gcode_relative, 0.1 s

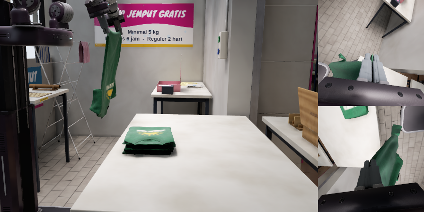R 371 -48 491, 29 14 -95, -96 2 -29, 3. L 369 282 504, 12 67 -74, 93 19 32, 6. Base. Camera 717 -1480 400, -6 98 -18, 100 7 1

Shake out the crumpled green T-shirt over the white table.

T1 G91 G1 X-2.2 Y-0.2 Z0.7 A0.0 B0.0 C0.0 S0.0
T2 G91 G1 X-2.2 Y-0.1 Z0.7 A0.0 B0.0 C0.0 S3.7
